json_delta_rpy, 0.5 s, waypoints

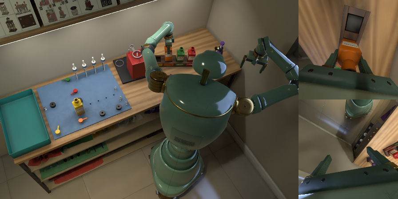R 397 -261 1186, 0 0 -100, 0 100 0, 110. L 598 314 938, -5 -14 -99, 93 37 -10, 55. Base. Camera -853 30 2451, 53 15 -83, 33 -94 4

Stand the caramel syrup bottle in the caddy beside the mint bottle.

{"right": {"position": {"x": 0.0, "y": -0.1, "z": 0.2}, "rotation": {"roll": 0.1, "pitch": 0.2, "yaw": 0.0}}, "left": {"position": {"x": -3.6, "y": -8.7, "z": -6.6}, "rotation": {"roll": 7.4, "pitch": -2.8, "yaw": -0.3}, "grip": 0.41}, "base": {"forward": 0.2, "left": -0.2, "turn_left": 0.0}}
